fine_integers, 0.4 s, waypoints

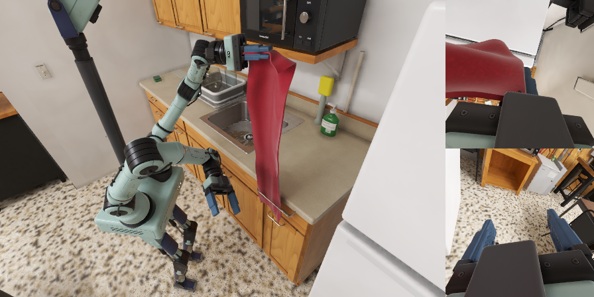R 390 -192 1060, 41 -86 -30, -64 -51 57, 85. L 513 12 1515, 91 -40 9, -4 11 99, 8. Camera 510 -637 1706, -18 76 -63, 98 15 -10
39042,-19246,106040,19357,-4693,9240,8525,51309,1169,151477,12562,9029,8652,761

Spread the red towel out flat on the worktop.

41841,-9137,101096,19814,-3733,14897,8525,51312,1248,151959,12510,9015,8663,8
